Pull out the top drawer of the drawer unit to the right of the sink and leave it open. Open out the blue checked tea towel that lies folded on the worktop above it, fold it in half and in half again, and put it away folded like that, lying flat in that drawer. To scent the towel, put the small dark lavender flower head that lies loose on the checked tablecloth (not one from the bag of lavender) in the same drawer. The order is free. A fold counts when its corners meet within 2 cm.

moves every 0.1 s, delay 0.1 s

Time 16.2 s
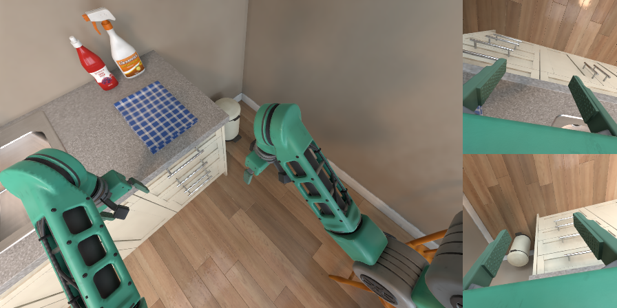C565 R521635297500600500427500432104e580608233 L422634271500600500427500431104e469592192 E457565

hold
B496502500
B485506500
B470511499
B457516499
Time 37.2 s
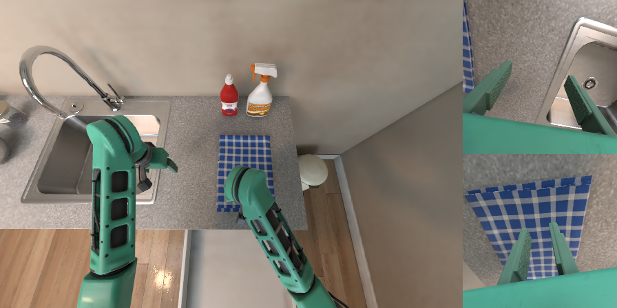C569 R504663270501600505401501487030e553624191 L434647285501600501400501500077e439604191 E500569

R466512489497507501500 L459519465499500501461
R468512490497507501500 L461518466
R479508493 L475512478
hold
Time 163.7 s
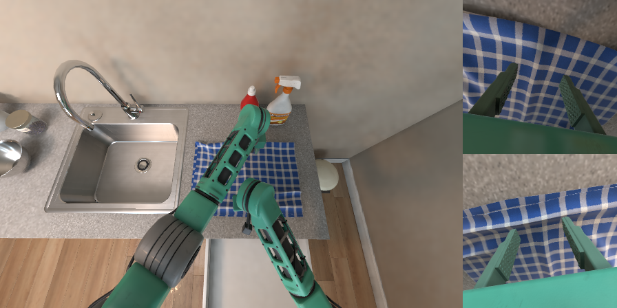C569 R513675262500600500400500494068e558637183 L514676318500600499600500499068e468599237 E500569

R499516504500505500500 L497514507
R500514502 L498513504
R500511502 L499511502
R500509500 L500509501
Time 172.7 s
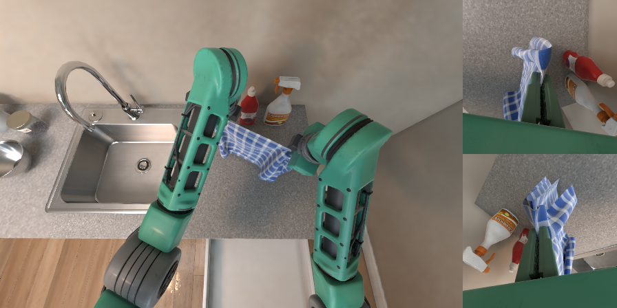C569 R545622298500595531459528413003e555615202 L493622321500597523541479588003e458599226 E500569

R513498528502482494500 L501499492505481495500
R512499529502482493500 L503499492505481495500
R510500529502482493500 L505500491505482495500
R509500528502483494500 L505500492505483494500
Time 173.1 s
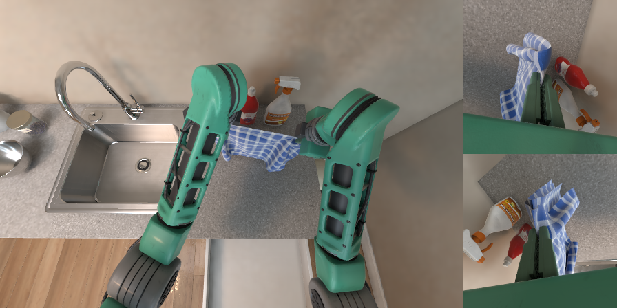C569 R550621310500595532485532406003e556612211 L494621318500595530515470594003e457604222 E500569

R506500518502489496500 L503500494503488496500
R503500508501495498500
hold
R500500500
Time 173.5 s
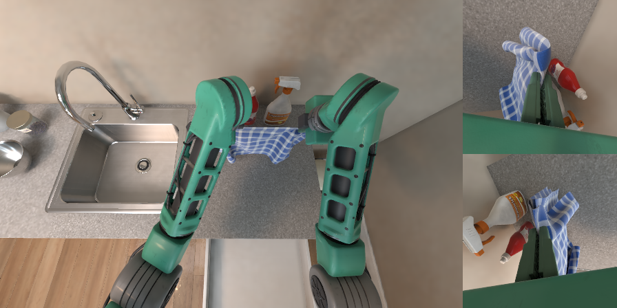C569 R552621316500594534500534406003e556611214 L495621316500594534500466594003e457606220 E500569

hold
hold
hold
hold
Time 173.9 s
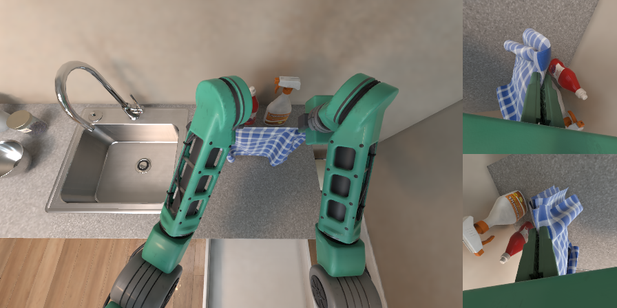C569 R552621316500594534500534406003e556611214 L495621316500594534500466594003e457606220 E500569

hold
hold
hold
B495500500
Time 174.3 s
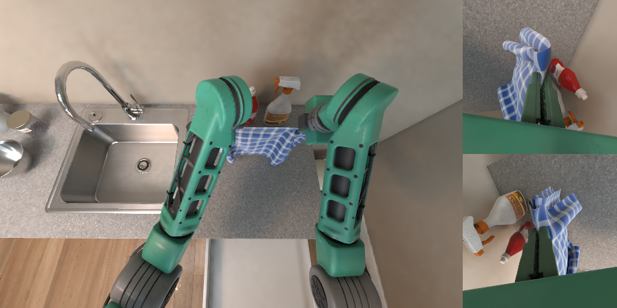C569 R552621316500594534500534406003e556611214 L495621316500594534500466594003e457606220 E500569

B487500500
B479500500
L500501499 B470500500
B462500499
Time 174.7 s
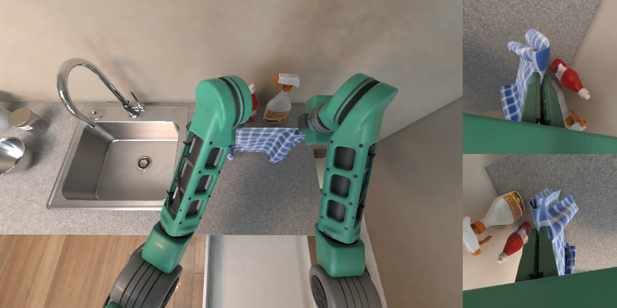C569 R552621316500594534500534406003e556612212 L495621316500594534500466594003e457606218 E500569

B455500499
B449500500
B443500500
B438501499
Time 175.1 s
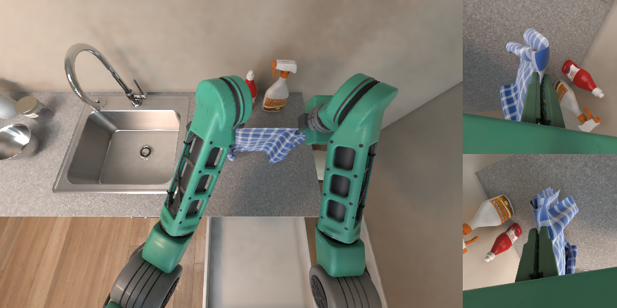C569 R552621316500594534500534406003e556611211 L495621316500594534500466594003e457606217 E500569

B434501499
B431500499
B430500500
B427500500
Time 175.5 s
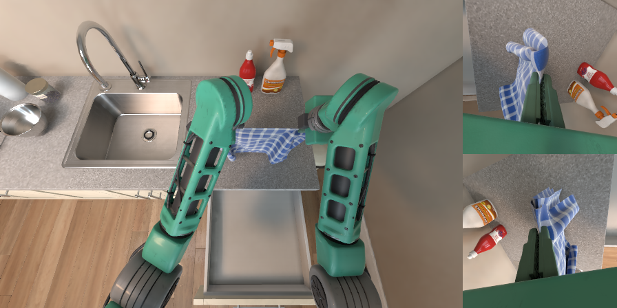C569 R552621316500594534500534406003e556612210 L495621316500594534501466594003e457606216 E500569

B428500499
B429500499
B432501499
B434501499
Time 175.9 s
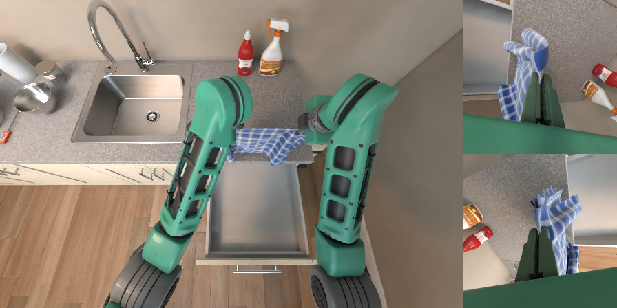C569 R552621316500594534500534406003e556611210 L495621316500594534500466594003e457606216 E500569

B438500499
B443500500
B449500500
B455500500
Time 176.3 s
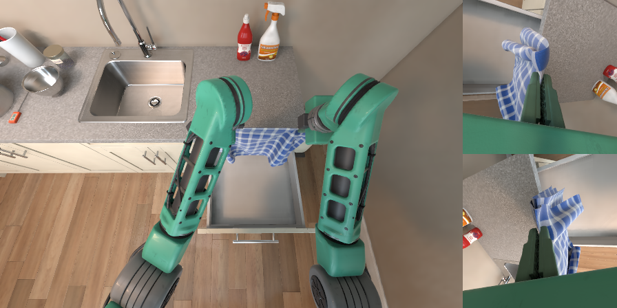C569 R552621316500594534500534406003e556611211 L495621316500594534500466594003e457606217 E500569

B462500500
B470500500
B478500499
B487500499
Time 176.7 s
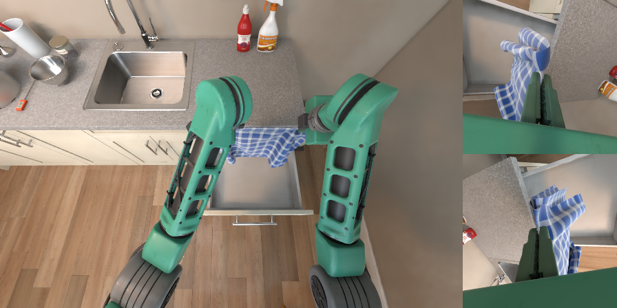C569 R552621315500594534500534406003e556611213 L495621316500594534501466594003e457606219 E500569

hold
hold
hold
hold
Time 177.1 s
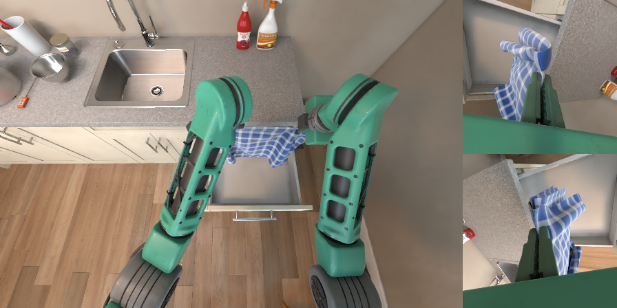C569 R552621316500594534500534406003e556612214 L495621316500594534500466594003e457606220 E500569

hold
hold
R500500500 L500500500
R500504500e500504500 L500504500e500504500
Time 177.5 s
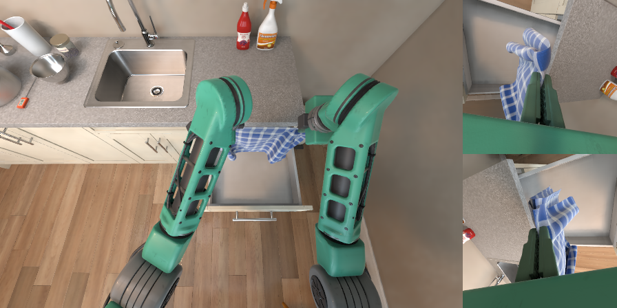C569 R552621316500594534500534406003e556611214 L495621316500594534500466594003e457606220 E500569

R500511500e500511500 L500511500e500511500
R500520500e500519500 L500520500e500519500
R500525500e500524499 L500525500e500524499
R500528500e500526498 L500528500e499526499
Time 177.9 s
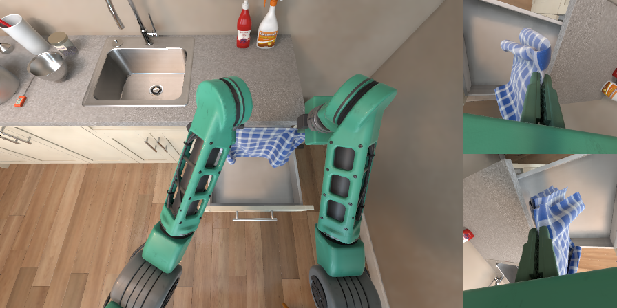C569 R552622316500594534500534406003e556613214 L495622316500594534501466594003e457607220 E500569

R500527500e500526499 L500527500e499526499
R500525500e500525500 L500525500e500525500
R500524500e500524500 L500524500e500524500
R500523500e500524500 L500523500e500524500
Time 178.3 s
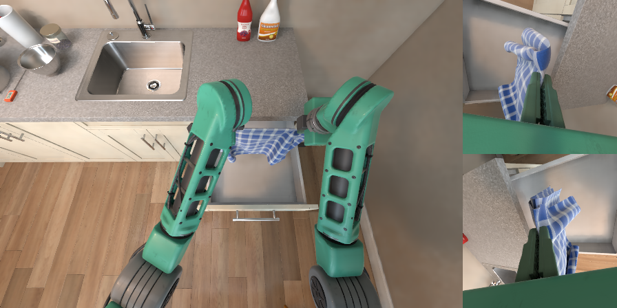C569 R552623316500594534500534406003e556613213 L495623316500594534501466594003e457608220 E500569

R500523500e500524500 L500523500e500524500
R500521500e500522501 L500520500e500522501
R500517500e500520502 L500517500e501520501
R500510500e500513502 L500510500e501513501
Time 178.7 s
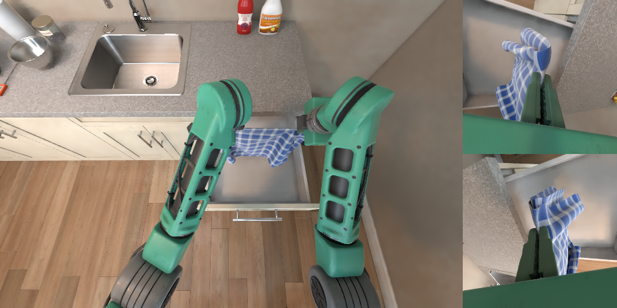C569 R552623316500594534500534406003e556613214 L495623316500594534500466594003e457607220 E500569

hold
hold
hold
hold
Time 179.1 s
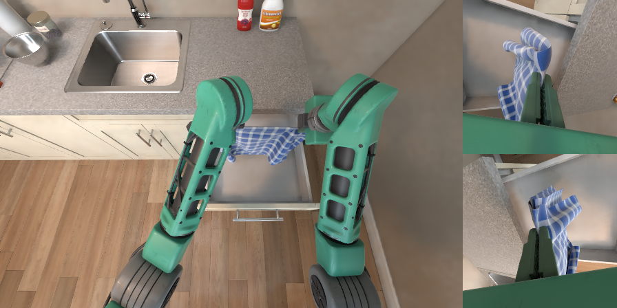C569 R552621316500594534500534406003e556612214 L495621316500594534500466594003e457606220 E500569

hold
hold
hold
hold
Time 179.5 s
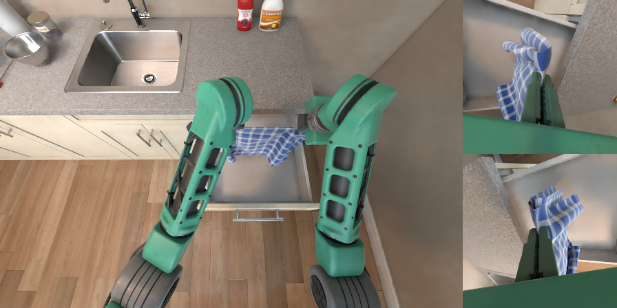C569 R552622316500594534500534406003e556612214 L495622316500594534500466594003e457606220 E500569

hold
hold
hold
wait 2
R499507485 L498507485
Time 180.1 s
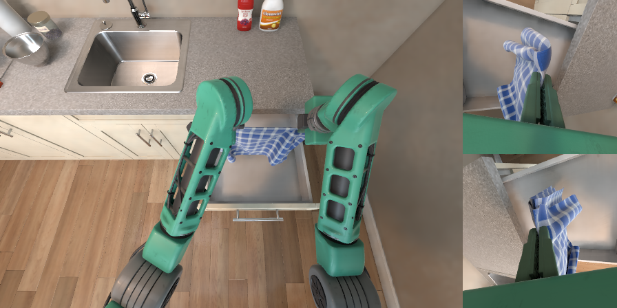C569 R552622316500594534500534406003e556612214 L495622316500594534500466594003e457606220 E500569

R498514470 L497514470
R497520460499499500500 L496520459499499500500
R497519462498499500500 L496519461
R498517469 L497516468499499500500
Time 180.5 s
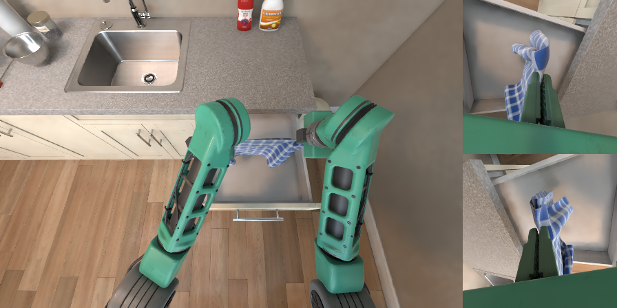C569 R551627304500594534500534406003e556617201 L494627304500594534500466594003e453612208 E500569

R498516472 L498515472
R499514477499500500500 L499514476498500500500
R500512482 L499512481
R500511485499500500500 L499511485
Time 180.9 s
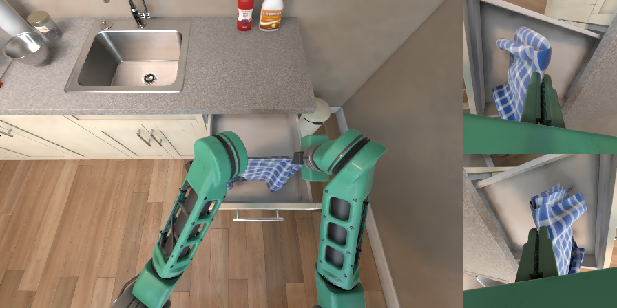C569 R550633293500595533500533405003e557620190 L493633293500595532500468595003e449616200 E500569

R500512485 L500511485
R500511484499500500500 L500512484499500500500
R500511485 L500511486
R500507491499500500500 L500507491
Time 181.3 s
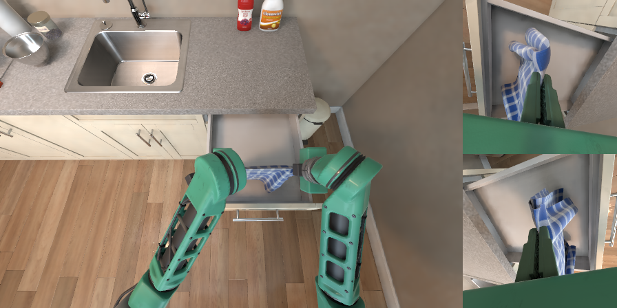C569 R550638287500595532500532405003e558622183 L493638287500595531500469595003e446619195 E500569

hold
hold
hold
hold
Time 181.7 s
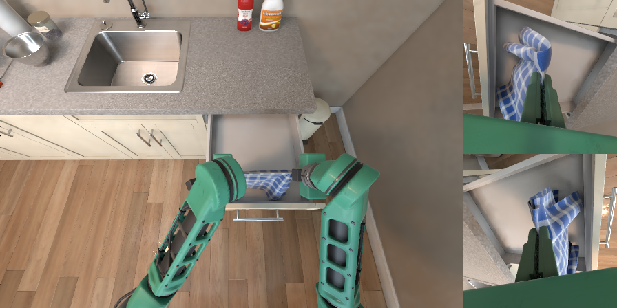C569 R550639286500595531500531405003e558622182 L493639285500595531500469595003e445619194 E500569

R500507505499500500500 L499507506499500500500
R500514511498500500500 L500514512498500500500
R500518515498500500500 L500518515497500500500
R500517516498500500500 L500517515
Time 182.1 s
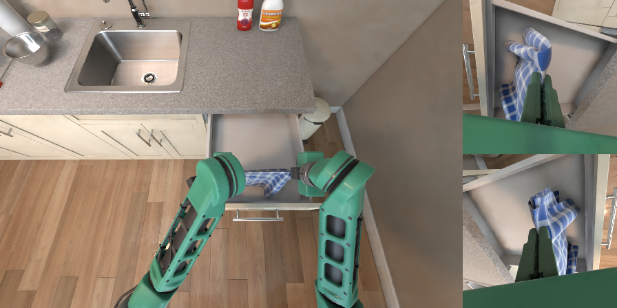C569 R550643288500596529500529404003e557623185 L493643288500596529500471596003e447619197 E500569

R500518516498500500500 L499518516498499500500
R500518518498500500500 L499518518498500500500
R501518521498500500500 L500518521498500500500
R500519522498500500500 L500519522498500500500
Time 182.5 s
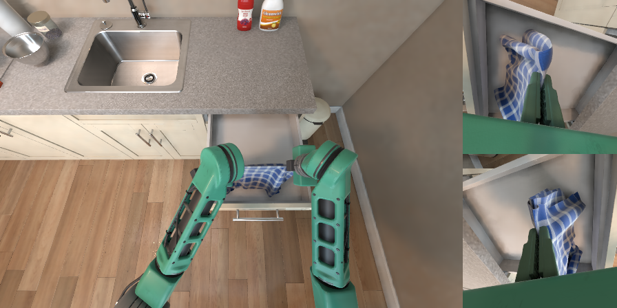C569 R550650295500597526500526403003e557624192 L493650295500597526500474597003e449620202 E500569

R500520522498500500500 L500520523498500500500
R500521523 L499521524
R500523525499500500500 L500523525499500500500
R500525527498500500500 L500525526498500500500
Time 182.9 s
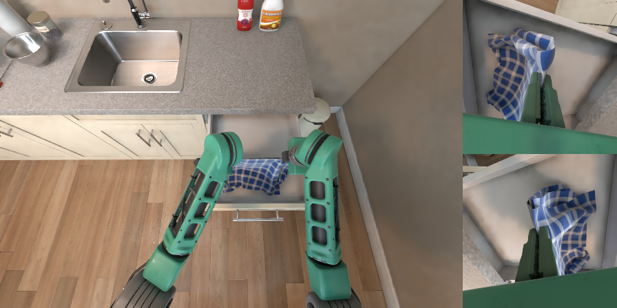C569 R550658305500597523500523403003e556624201 L493658305500597524500476597003e452620209 E500569

R500526528498500500500 L500526527498500500500
R500526528 L500527528498500499500
R500526527499500500500 L499527527
R500527527498500500500 L499527527499500500500
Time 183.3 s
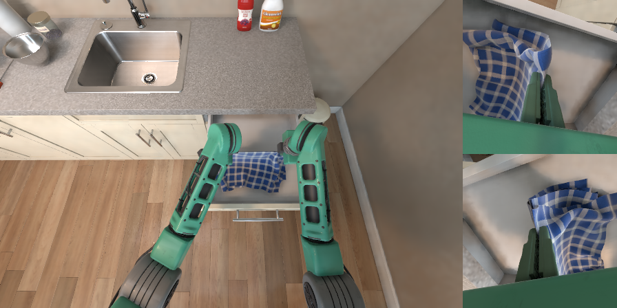C569 R550669316500598521500521402003e556624211 L493669316500598520500480598003e454619218 E500569

R500527528498500500500 L500527528498500500500
R500526527498499500500 L500527528
R500527527 L500528527498500500500
R500526526499500500500 L500527525
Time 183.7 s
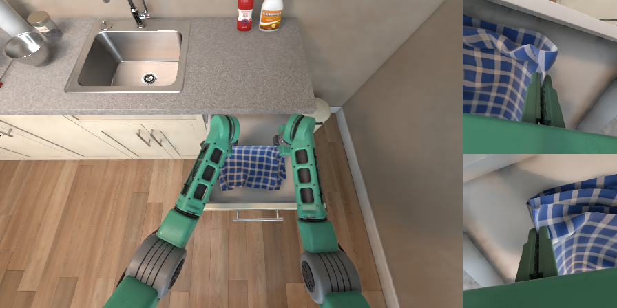C569 R550680327500599517501517401003e555621223 L493680327500598517500483598003e458615230 E500569

R500523523 L500522524499500500500
R500518521500500500500 L500519521
R500516518 L500515519
R500514517500500500500 L500514517
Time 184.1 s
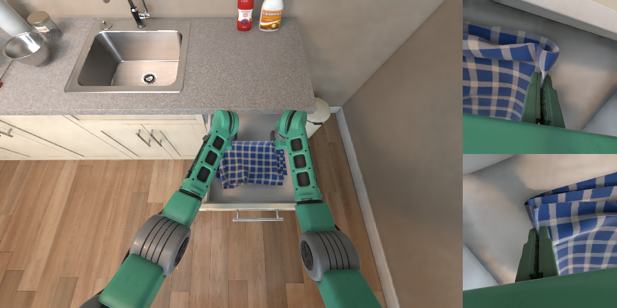C569 R550689336500599516501516401003e555617233 L493689336500599515500485599003e460608240 E500569

R500508511 L500508511
hold
hold
hold
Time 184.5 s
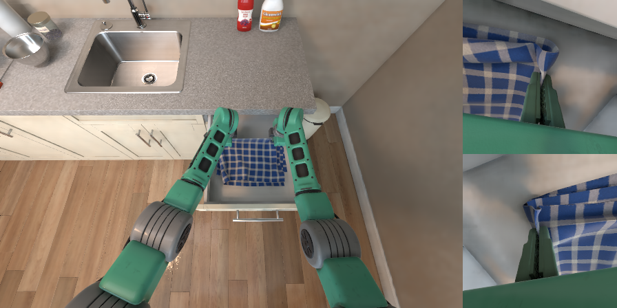C569 R550692340500599516500516401003e555615237 L493692340500599516500484599003e461605244 E500569

hold
hold
hold
hold
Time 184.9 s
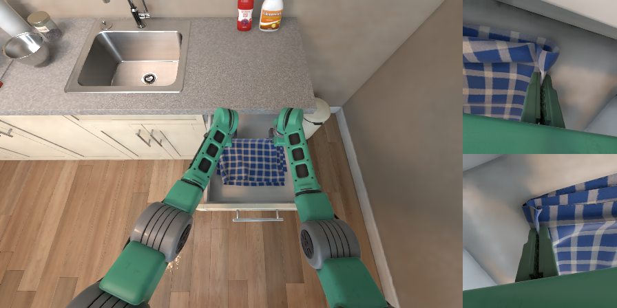C569 R550692340500599516501516401003e555615236 L493692339500599516500484599003e461605244 E500569

hold
R500500506503500500500 L500499506503500500500
R500499512506500500500 L500499512505500500500
R500499515507500500500 L500499515507500500500
R500498515507500500500 L500499515507500500500
